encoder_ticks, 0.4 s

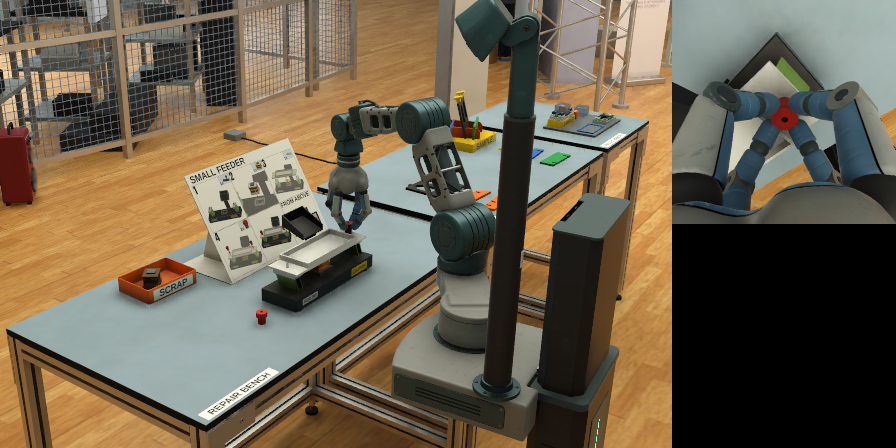R joints 58 -35 27 86 0 67 160, 540 -311 131, -1 0 -100, -100 5 1, 20, tips 0 -19 156, 20 0 157, 0 20 157, -19 0 156. Torso joints 592. Base. Camera -512 1510 995, 47 -79 -38, -86 -51 0
2711,1652,2355,3025,2048,2815,3863,20,0,-19,156,20,0,157,0,20,157,-19,0,156,592,0,0,2048

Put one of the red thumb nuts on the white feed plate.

2743,1608,2364,3002,2054,2829,3470,42,0,-31,157,31,0,157,0,32,157,-31,0,157,592,0,0,2048
